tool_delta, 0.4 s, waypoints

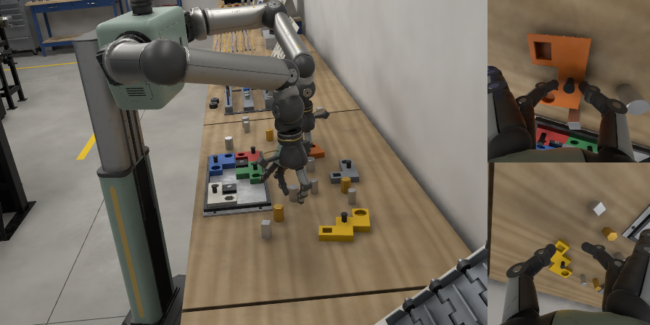R 70 618 1105, 0 100 0, -56 0 83, 40, tips 0 -30 145, 23 102 129, 0 28 146, -23 99 133. L 154 728 1638, -3 99 12, 22 13 -97, 31, tips 0 25 145, 23 -101 131, 0 -24 147, -23 -102 129. Base. Camera 772, -4 42 90, 100 9 0

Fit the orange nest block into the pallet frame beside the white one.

R500500500t500500500i500499500m500500500r500504496 L500500501500500500490t500494500i500498498m500505500r500500500 B500500500
